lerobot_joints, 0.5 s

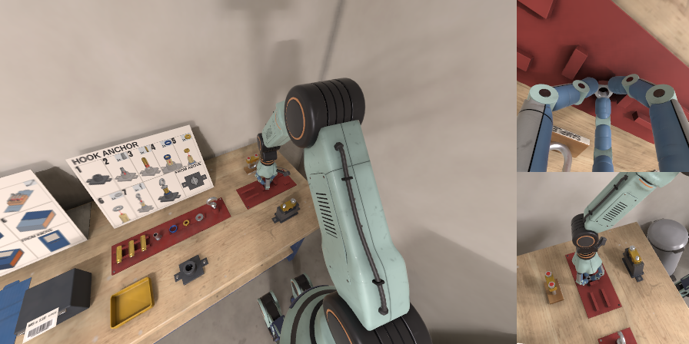R joints 7 34 98 2 38 -109, 490 -63 21, 0 0 -100, -17 98 0, 14, tips 0 -15 146, 14 7 146, -13 8 145. Torso joints 230. Base. Camera 46 178 675, 60 -27 -75, -41 -91 0
{"j1.pos": 7.0, "j2.pos": 33.7, "j3.pos": 98.3, "j4.pos": 2.1, "j5.pos": 38.5, "j6.pos": -108.5, "grip.pos": 10, "thumb_x.pos": 0.0, "thumb_y.pos": -14.5, "thumb_z.pos": 145.6, "index_x.pos": 13.8, "index_y.pos": 7.3, "index_z.pos": 145.7, "middle_x.pos": -12.8, "middle_y.pos": 7.6, "middle_z.pos": 145.5, "t1.pos": 230.0, "forward.pos": 0.0, "left.pos": 0.0, "turn_left.pos": 0.0}

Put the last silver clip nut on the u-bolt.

{"j1.pos": 7.1, "j2.pos": 31.4, "j3.pos": 98.5, "j4.pos": 2.0, "j5.pos": 40.6, "j6.pos": -108.6, "grip.pos": 0, "thumb_x.pos": 0.0, "thumb_y.pos": -5.5, "thumb_z.pos": 140.8, "index_x.pos": 1.8, "index_y.pos": 0.7, "index_z.pos": 139.7, "middle_x.pos": -1.0, "middle_y.pos": 0.6, "middle_z.pos": 138.7, "t1.pos": 230.0, "forward.pos": 0.1, "left.pos": 0.0, "turn_left.pos": 0.0}
